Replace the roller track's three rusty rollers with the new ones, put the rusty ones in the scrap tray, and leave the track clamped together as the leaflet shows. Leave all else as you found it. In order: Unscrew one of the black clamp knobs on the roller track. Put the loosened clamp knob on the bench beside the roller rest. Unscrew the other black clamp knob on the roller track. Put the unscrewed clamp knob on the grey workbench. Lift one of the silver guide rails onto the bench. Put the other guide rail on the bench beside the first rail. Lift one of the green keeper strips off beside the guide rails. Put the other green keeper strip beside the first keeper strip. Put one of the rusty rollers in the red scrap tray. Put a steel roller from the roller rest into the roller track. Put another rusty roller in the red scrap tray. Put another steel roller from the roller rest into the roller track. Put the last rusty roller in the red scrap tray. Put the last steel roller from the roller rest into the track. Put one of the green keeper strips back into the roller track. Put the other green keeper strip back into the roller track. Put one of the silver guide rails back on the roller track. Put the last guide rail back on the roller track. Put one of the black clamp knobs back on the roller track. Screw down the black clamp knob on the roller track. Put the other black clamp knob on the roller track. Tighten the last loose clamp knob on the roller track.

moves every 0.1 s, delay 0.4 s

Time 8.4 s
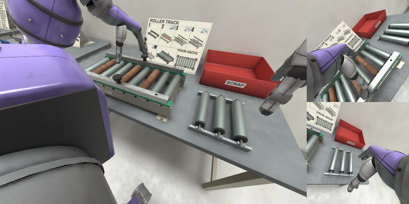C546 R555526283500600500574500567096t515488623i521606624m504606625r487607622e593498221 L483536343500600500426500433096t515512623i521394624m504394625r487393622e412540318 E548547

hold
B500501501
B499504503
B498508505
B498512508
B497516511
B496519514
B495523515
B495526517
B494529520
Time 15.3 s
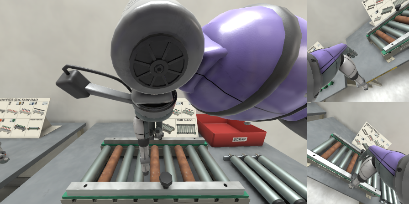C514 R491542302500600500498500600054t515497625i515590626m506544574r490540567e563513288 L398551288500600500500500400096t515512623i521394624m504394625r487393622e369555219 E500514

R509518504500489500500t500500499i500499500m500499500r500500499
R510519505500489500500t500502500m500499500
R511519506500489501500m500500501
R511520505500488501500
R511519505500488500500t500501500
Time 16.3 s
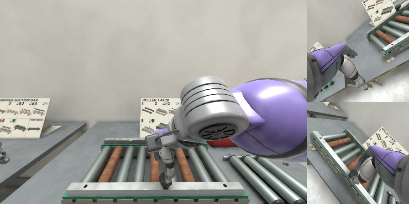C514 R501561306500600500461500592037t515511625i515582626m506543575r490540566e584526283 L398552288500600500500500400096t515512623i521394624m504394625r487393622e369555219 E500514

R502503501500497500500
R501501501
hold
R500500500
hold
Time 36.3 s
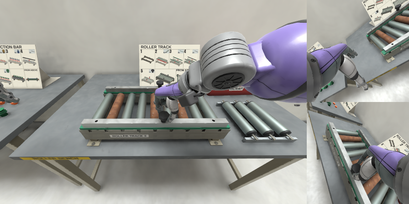C539 R509562311500600501436500577021t514523624i515572626m506545562r489543556e599514278 L403541290500600500500500400096t515512623i521394624m504394625r487393622e375545221 E500539

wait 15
Rt501507499i501493499
Rt500501500i500499500
Rt500499500i500501500
Rt500498500i500501500
Rt500498500i500502500
Rt500498500i500502500
Rt500496500i500504500m500499503r500499503
Rm500499506r501498506
Rr501497507
Rt501499500m500500506r501499506
Rm500500506r500500504
Ri501500500m500500505r500500503
hold
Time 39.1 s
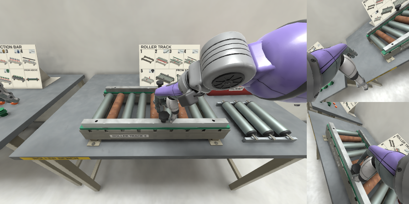C539 R509562311500600501436499577028t514517625i514577626m506544565r490542558e599514278 L403541290500600500500500400096t515512623i521394624m504394625r487393622e375545221 E500539

Rm500500502
hold
hold
hold
hold
hold
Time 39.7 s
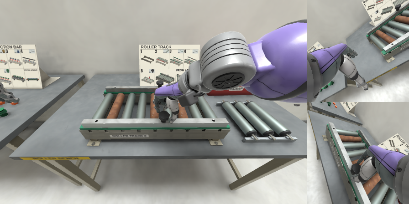C539 R509562311500600501436499577029t515517625i515577626m506543574r490540566e599514278 L403541290500600500500500400096t515512623i521394624m504394625r487393622e375545221 E500539

hold
R500500500500505500500
R500500500500517500500
R499500500500526500500
R499500500500530500500
R499500500500531499500
R500500500500531499500
R500500500500531500500
R499500500500530500500
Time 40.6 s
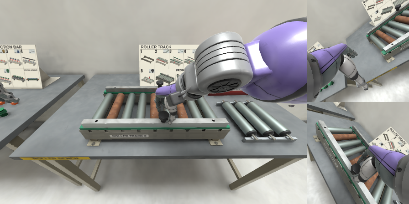C539 R508562311500600501455499589029t515517625i515577626m506543574r490540566e596513280 L403541290500600500500500400096t515512623i521394624m504394625r487393622e374545221 E500539

R499500500500530499500
R499500500500531499500
R499500500500530500500
R500500500500530500500
R500501499500531500500
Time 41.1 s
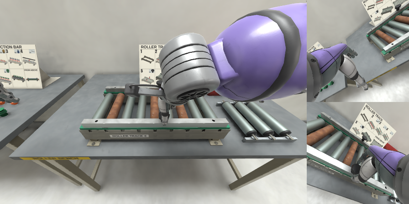C539 R509562311500600500511500599029t515517625i515577626m506543574r490540566e581508288 L403541290500600500500500400096t515512623i521394624m504394625r487393622e375545221 E500539

R499501499499530499500
R499500500499530499500
R500500500500530500500
R501500500500530500500
R500500501500529500500
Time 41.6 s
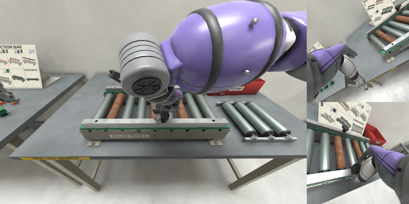C539 R508562311500600500565500576029t515517625i515577626m506543574r490540566e566506293 L403541290500600500500500400096t515512623i521394624m504394625r487393622e374545221 E500539

R500500501500530500500
R500500500500530499500
R500500500500529499500
R501500500500530500500
R501500501500531500500
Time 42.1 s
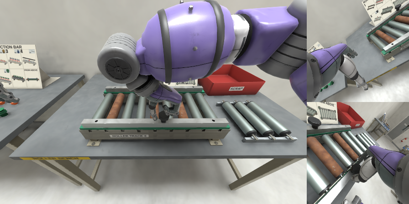C539 R508562310500600499596500529029t515517625i515577626m506543574r490540566e556504294 L403541290500600500500500400096t515512623i521394624m504394625r487393622e375545221 E500539

R500500501500530500500
R500500500500529500500
R500500499500530500500
R500500500500530500500
R500500501500526500500
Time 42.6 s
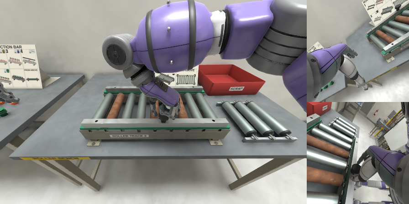C539 R509562311500600499596499470029t515517625i515577626m506543574r490540566e551503294 L403541290500600500500500400096t515512623i521394624m504394625r487393622e375545221 E500539

R501500500500514500500
hold
R500500500
hold
hold
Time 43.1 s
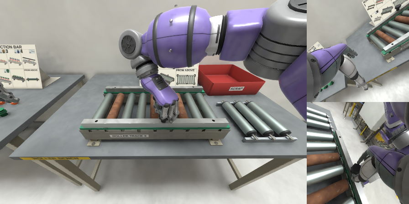C539 R508562311500600499566499425029t515517625i515577626m506543574r490540566e552505295 L403541290500600500500500400096t515512623i521394624m504394625r487393622e375545221 E500539

hold
R499500500
hold
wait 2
Rt500505500i500495500
hold
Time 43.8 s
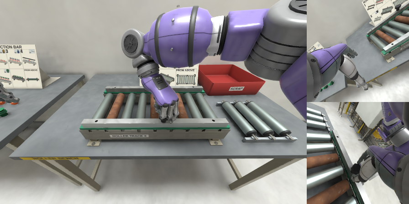C539 R508562311500600499564499423029t515517625i515577626m506543574r490540566e552505295 L403541290500600500500500400096t515512623i521394624m504394625r487393622e375545221 E500539

Rt500505500i500494500
Rt500505500i500494500
Rt500505500i500499500
Rt500503499i500495499m500500499
Rt500507498i500491498m500500497r500501498
Rt501511497i501487497r500500497
Rm500500497
Rt501512498i502487497m500500497r500500497
Rm500500497r500500497
Rm500500497
Rm500500497r500500497
